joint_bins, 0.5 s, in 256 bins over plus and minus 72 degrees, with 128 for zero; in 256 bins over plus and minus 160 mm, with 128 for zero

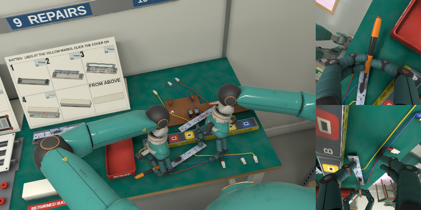R joints 77 39 -57 100 86 -83 -132, 417 4 29, -20 32 -93, -91 -41 5, 54, tips 0 -36 145, 12 35 146, -12 35 146. L joints 90 61 -79 115 -90 89 101, 383 189 28, -19 14 -97, 88 47 -10, 6, tips 0 13 130, 12 -9 130, -12 -13 128. Torso joints 437. Base. Camera -82 176 910, 65 -3 -76, -17 -98 -10

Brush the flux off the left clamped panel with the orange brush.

128 128 128 128 128 128 128 114 128 128 128 128 128 128 128 128 128 129 129 129 128 129 129 128 0 128 128 128 128 128 128 128 128 128 128 128 128 128
